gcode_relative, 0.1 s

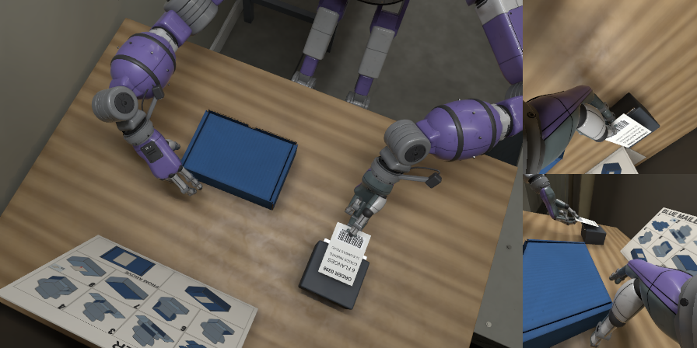R 646 -230 875, -18 22 -96, 66 75 5, 96, tips 15 -12 123, 24 105 125, 6 107 125, -10 40 66. L 646 176 905, 96 -19 -19, 19 -2 98, 0, tips 15 -40 124, 23 -51 125, 6 -52 124, -10 -43 55. Base. Camera 850 54 1792, -27 -12 -96, -38 92 -1

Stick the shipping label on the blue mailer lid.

T1 G91 G1 X-0.1 Y0.1 Z3.8 A-0.2 B0.5 C0.0 S95.5
T2 G91 G1 X-7.5 Y-4.2 Z5.2 A-0.2 B0.5 C0.0 S0.3
